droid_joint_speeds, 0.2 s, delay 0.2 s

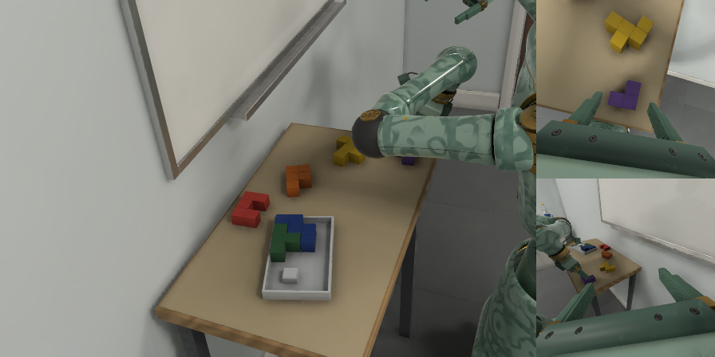R joints 2 51 55 122 -89 93 -78, 428 -377 1017, 60 75 -28, 80 -55 26, 110. L joints 95 0 -88 116 110 -137 -13, 419 -51 824, 40 3 -92, 8 -100 0, 79. Torso joints 174. Base. Camera 147 1124 1600, 41 -69 -59, -90 -43 -11

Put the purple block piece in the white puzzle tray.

[0.00, 0.00, 0.00, 0.00, 0.00, 0.00, 0.00, 0.00, -0.23, 0.03, -0.07, -0.04, -0.30, 0.06, -0.14, 0.28, 0.000, 0.000, 0.000, 0.00]
